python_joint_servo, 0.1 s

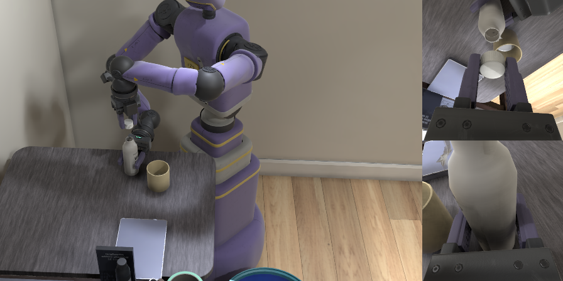R joints 54 27 -96 103 132 53 103, 411 46 55, 85 51 -12, 51 -86 0, 41. L joints 115 22 -98 87 106 -90 141, 400 41 199, -1 1 -100, -97 23 2, 25. Torso joints 268. Camera 1087 1039 1211, -53 -52 -67, -72 69 3
right.servo_j([0.940, 0.480, -1.680, 1.795, 2.301, 0.919, 1.797])
right.gripper.move(0.041)
left.servo_j([2.008, 0.378, -1.708, 1.514, 1.852, -1.577, 2.455])
left.gripper.move(0.025)
torso.move(0.268)

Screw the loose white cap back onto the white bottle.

right.servo_j([0.927, 0.473, -1.680, 1.772, 2.280, 0.910, 1.813])
right.gripper.move(0.032)
left.servo_j([1.987, 0.384, -1.735, 1.550, 1.822, -1.525, 2.704])
left.gripper.move(0.000)
